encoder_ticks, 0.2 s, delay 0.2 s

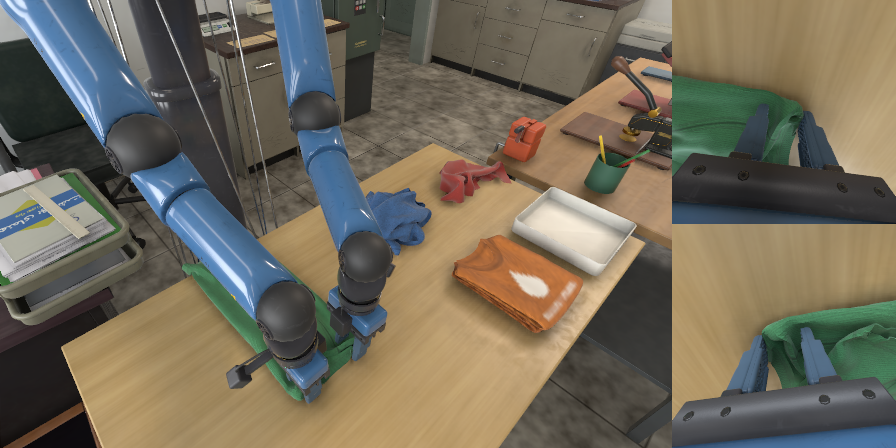R joints -18 40 35 5 -76 -86, 602 -33 16, -4 7 -100, -98 -21 2, 39. L joints -14 28 56 4 -83 -65, 578 76 16, 0 -7 -100, 98 21 -2, 36. Torso joints 747. Base. Camera 897 -140 650, -65 37 -66, 49 87 0
1849,2500,2449,2100,1185,1071,39,1890,2369,2681,2096,1102,1312,36,747,0,0,2048

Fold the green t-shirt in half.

1849,2503,2434,2100,1197,1070,27,1890,2370,2670,2096,1112,1311,26,747,0,0,2048
